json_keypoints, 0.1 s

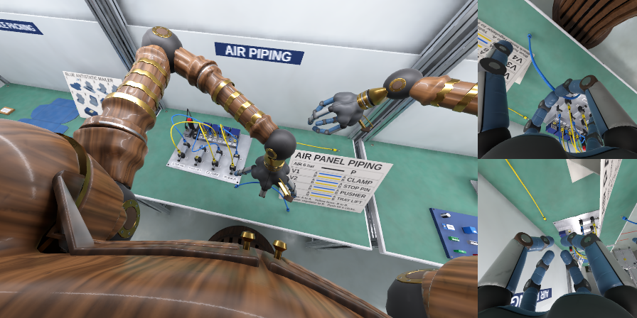R 665 -182 343, 15 52 -84, -44 80 42, 26, tips 0 -23 179, 23 0 179, 0 23 179, -23 0 178. L 366 -29 245, 0 -1 -100, -99 13 0, 0, tips 0 7 164, 116 0 177, 0 -9 164, -129 0 171. Base. Camera 102 15 875, 49 13 -86, 25 -97 0
{"right": {"points": [647.1, -244.4, 444.2, 674.9, -200.5, 333.6, 654.6, -163.6, 352.8], "thumb": [0.0, -22.9, 178.7], "index": [23.0, -0.1, 178.9], "middle": [0.2, 23.0, 179.0], "ring": [-23.1, 0.2, 178.4]}, "left": {"points": [366.4, -27.6, 365.1, 356.4, -27.4, 245.1, 376.2, -30.0, 245.1], "thumb": [0.0, 7.4, 163.8], "index": [115.7, 0.0, 177.0], "middle": [0.2, -9.4, 163.7], "ring": [-129.2, 0.1, 171.0]}, "base": [0.0, 0.0, 0.000]}

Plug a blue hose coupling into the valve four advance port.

{"right": {"points": [647.1, -244.4, 443.8, 674.7, -200.4, 333.2, 654.6, -164.0, 352.2], "thumb": [0.0, -22.5, 178.3], "index": [23.3, -0.2, 179.1], "middle": [0.2, 22.9, 179.1], "ring": [-23.4, 0.2, 178.6]}, "left": {"points": [366.7, -28.2, 386.5, 356.4, -27.7, 266.6, 376.2, -30.2, 266.5], "thumb": [0.0, -11.6, 145.8], "index": [115.5, 0.0, 177.1], "middle": [0.2, 18.8, 136.8], "ring": [-129.5, 0.2, 170.7]}, "base": [0.1, 0.0, 0.000]}
